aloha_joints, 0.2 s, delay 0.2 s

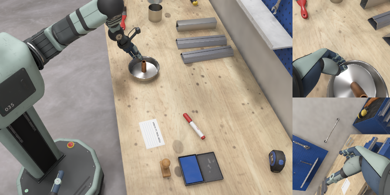R joints 135 51 34 100 -25 -18 44, 569 -119 340, -4 99 15, 93 9 -35, 81, tips 13 -10 103, 18 89 104, 3 90 105, -11 90 102. L joints 130 26 -72 129 -44 20 91, 255 561 32, 73 3 -68, 56 -60 58, 4, tips 13 -34 103, 18 -49 105, 3 -52 105, -10 -50 102. Torso joints 751. Camera 807 -194 928, -35 50 -79, 82 57 0
[2.262, 0.460, -1.261, 2.248, -0.762, 0.348, 1.583, 0.05, 0.013, -0.034, 0.103, 0.018, -0.049, 0.105, 0.003, -0.052, 0.105, -0.010, -0.050, 0.102, 2.350, 0.893, 0.585, 1.746, -0.437, -0.318, 0.764, 1.00, 0.013, -0.010, 0.103, 0.018, 0.089, 0.104, 0.003, 0.090, 0.105, -0.011, 0.090, 0.102, 0.751]

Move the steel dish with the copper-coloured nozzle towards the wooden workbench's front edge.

[2.262, 0.460, -1.262, 2.248, -0.762, 0.348, 1.582, 0.25, 0.013, -0.023, 0.104, 0.018, -0.055, 0.105, 0.003, -0.057, 0.106, -0.010, -0.056, 0.102, 2.351, 0.894, 0.585, 1.747, -0.437, -0.318, 0.764, 1.00, 0.013, -0.010, 0.103, 0.018, 0.089, 0.104, 0.003, 0.090, 0.105, -0.011, 0.090, 0.102, 0.751]
